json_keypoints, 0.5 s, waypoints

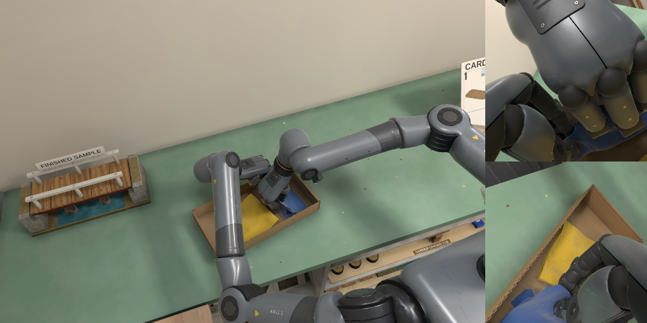R 514 184 72, 14 -26 -95, -12 95 -28, 0, tips 16 39 123, 24 55 124, 6 53 125, -13 48 121. L 587 193 73, 1 -29 -96, -12 95 -29, 0, tips 17 -36 123, 24 -52 125, 6 -52 126, -13 -47 121. Camera -50 464 1027, 60 -19 -77, -38 -92 -7
{"right": {"points": [497.6, 215.3, 186.5, 515.3, 174.0, 74.8, 512.9, 193.1, 69.2], "thumb": [16.1, 39.0, 123.0], "index": [24.2, 55.3, 124.0], "middle": [5.6, 53.3, 124.8], "ring": [-12.7, 47.9, 120.7]}, "left": {"points": [586.0, 228.1, 187.5, 585.8, 202.6, 69.9, 588.2, 183.6, 75.7], "thumb": [16.6, -35.9, 123.3], "index": [23.9, -51.7, 124.7], "middle": [5.6, -51.5, 125.6], "ring": [-12.6, -47.5, 121.2]}}

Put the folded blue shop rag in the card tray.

{"right": {"points": [493.4, 238.5, 168.6, 512.4, 190.5, 59.9, 510.0, 209.1, 53.1], "thumb": [18.9, 54.6, 117.9], "index": [23.4, 48.3, 121.4], "middle": [5.6, 47.4, 122.0], "ring": [-12.7, 47.2, 120.4]}, "left": {"points": [583.0, 250.1, 169.9, 583.2, 217.3, 54.1, 585.6, 198.7, 61.1], "thumb": [19.1, -53.7, 117.0], "index": [22.9, -40.3, 119.9], "middle": [5.6, -43.4, 121.5], "ring": [-13.1, -47.4, 121.2]}}
